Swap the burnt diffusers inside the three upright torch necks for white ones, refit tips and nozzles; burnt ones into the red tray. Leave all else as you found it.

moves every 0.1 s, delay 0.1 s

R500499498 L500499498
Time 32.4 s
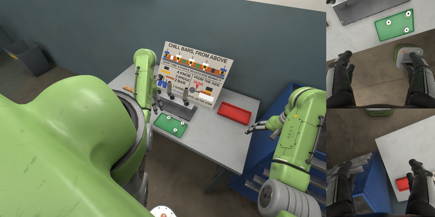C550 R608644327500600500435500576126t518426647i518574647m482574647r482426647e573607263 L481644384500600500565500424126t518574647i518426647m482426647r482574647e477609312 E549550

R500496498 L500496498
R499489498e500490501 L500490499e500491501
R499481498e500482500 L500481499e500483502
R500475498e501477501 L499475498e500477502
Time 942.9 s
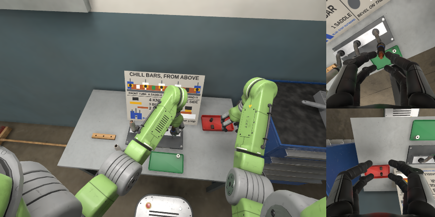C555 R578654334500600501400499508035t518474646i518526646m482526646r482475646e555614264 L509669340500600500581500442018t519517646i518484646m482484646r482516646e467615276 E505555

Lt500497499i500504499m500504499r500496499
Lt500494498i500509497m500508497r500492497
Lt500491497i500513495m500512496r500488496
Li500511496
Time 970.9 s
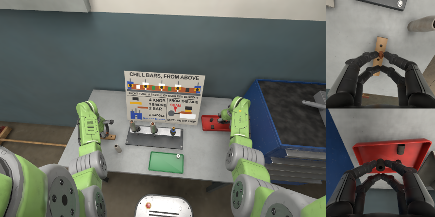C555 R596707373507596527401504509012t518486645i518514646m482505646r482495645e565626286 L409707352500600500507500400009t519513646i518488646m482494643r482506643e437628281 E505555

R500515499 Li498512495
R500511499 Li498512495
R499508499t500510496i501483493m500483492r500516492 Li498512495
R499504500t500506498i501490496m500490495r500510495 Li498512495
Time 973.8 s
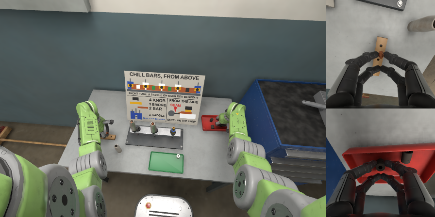C555 R596717374507596528401505509013t518485646i518514646m482506646r482494646e567624291 L409707352500600500507500400009t519513646i518488646m482494643r482506643e437628281 E505555

R500501499 Li498512495
R500501499e500503501 Li498512495
R499502498 Li498512495e499498502
Re500502501 Li498512495
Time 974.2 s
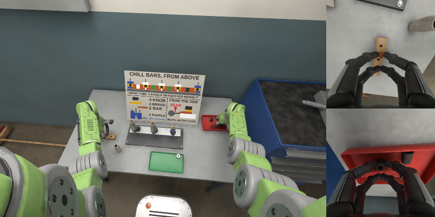C555 R596717374507596528401505509013t518485646i518514646m482506646r482494646e567624291 L409706352500600500507500400009t519513646i518488646m482494643r482506643e437628281 E505555

R500499499t500507498i501491497m500490496r500510496 Li498512495
R500499499t500506498i501492497m500491496r500509496 Li498512495
Ri501492497 L500499500i498512495
Ri501492497 Li498512495
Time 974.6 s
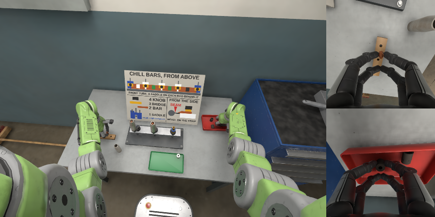C555 R596717374507596528401505509013t518485646i518514646m482506646r482495646e567624291 L409706352500600500507500400009t519513646i518488646m482494643r482506643e437628281 E505555

Li498512495
Li498512495
Rt500504498i501494498m500494497r500506497 Li498512495
Rt500501499i500498499m500498499r500502499 Li498512495
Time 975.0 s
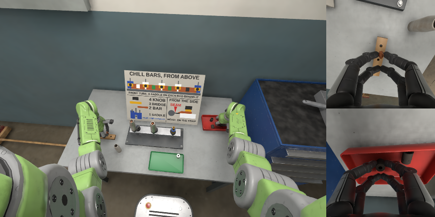C555 R596717374507596528401505509013t518485646i518514646m482506646r482495646e567624291 L409706352500600500507500400009t519513646i518488646m482494643r482506643e437628281 E505555

R500498498t500499500i500501500m500501500r500499500 Li498512495
Rt500499500i500501500m500501500r500499500 Li498512495
R500499499t500498500i500502500m500502500r500498500 Li498512495
Rt500498500i500502500m500502500r500498500 Li498512495
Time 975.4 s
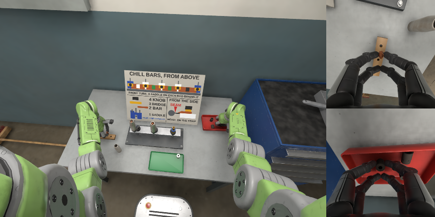C555 R596716374507596528401505509016t518483646i518516646m482508647r482493646e567625291 L409706352500600500507500400009t519513646i518488646m482494643r482506643e437628281 E505555

Rt500494500i500506500m500508500r500492500 Li498512495
Rt500492500i500508500m500515500r500484500 Li498512495
Rt500494500i500506500 Li498512495
Rt500499500 Li498513495
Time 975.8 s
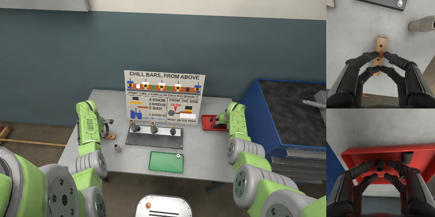C555 R596717374507596528401505509030t518476646i518522646m482518646r482482646e567625291 L409706352500600500507500400009t519513646i518488646m482494643r482506643e437628281 E505555

Li498513495
R500495498 Li498512495
R500491498 Li498512495
R499487498 Li498512495
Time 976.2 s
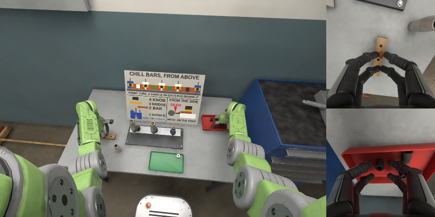C555 R596716374507596528401505509032t518476646i518524646m482524647r482476646e567625290 L409706352500600500507500400009t519513646i518488646m482494643r482506643e437628281 E505555

R498484497 Li498512495
R497481495498500501500 Li498512495
R495479492497500501500 Li498512495
R492478489497500501500 Li498512495
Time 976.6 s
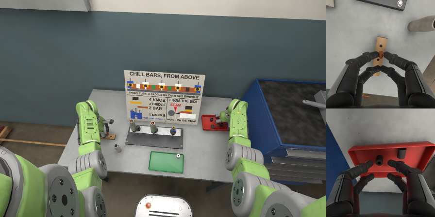C555 R595708373507596526401505509031t518476646i518524646m482524647r482476646e565627287 L409706352500600500507500400009t519513646i518488646m482494643r482506643e437628281 E505555

R489479484496500501500 Li498512495
R485480481496500501500 Li498512495
R482482479496500501500 Li498512495
R480484477496500501500 Li498512495
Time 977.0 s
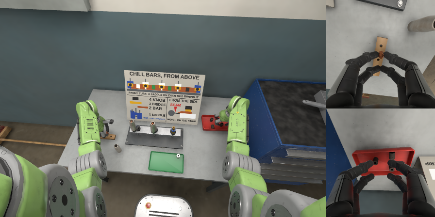C555 R589700366506597522401504509031t518476646i518524646m482524647r482476646e562629281 L409706352500600500507500400009t519513646i518488646m482494643r482506643e437628281 E505555

R478486475496500501500 Li498512495
R476490472495500501500 Li498512495
R474492472495499502500 Li498512495
R473494471495499502500 Li498512495
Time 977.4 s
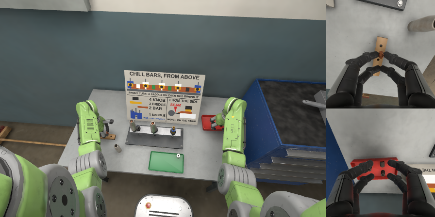C555 R579694355505599516400503509031t518476646i518524646m482524647r482476646e557632272 L409706352500600500507500400009t519513646i518488646m482494643r482506643e437628281 E505555

R472495470495500501500 Li498512495
R471497471495500501500 Li498512495
R469499472495500502500 Li498512495
R467501473495500502500 Li498512495
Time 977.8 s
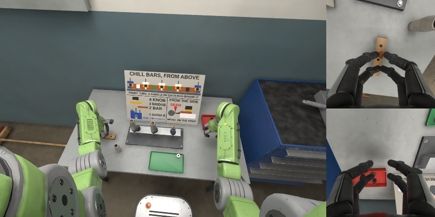C555 R567692342503599510400502508031t518476646i518524646m482524647r482476646e552634262 L409706352500600500507500400009t519513646i518488646m482494643r482506643e437628281 E505555

R466503474496500502500 Li498512495
R466505475496500501500 Li498512495
R467506476496500501500 Li498512495
R468507479497500502500 Li498512495
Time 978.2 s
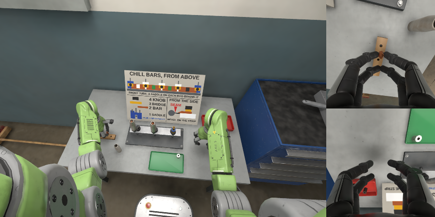C555 R552693331502600504400501509031t518476646i518524646m482524647r482476646e549635253 L409706352500600500507500400009t519513646i518488646m482494643r482506643e437628282 E505555

R467509482497500502500 Li498512495
R468510485 Li498512495
R470510487 Li498512495
R471511490 Li498512495
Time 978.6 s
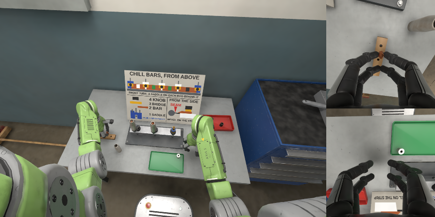C555 R537697324500600501400500509031t518476646i518524646m482524647r482476646e548637248 L409706352500600500507500400009t519513646i518488646m482494643r482506643e437628282 E505555

R473511494 Li498512495
R476512498 Li498512495
R480512500 Li498512495
R485513501 Li498512495
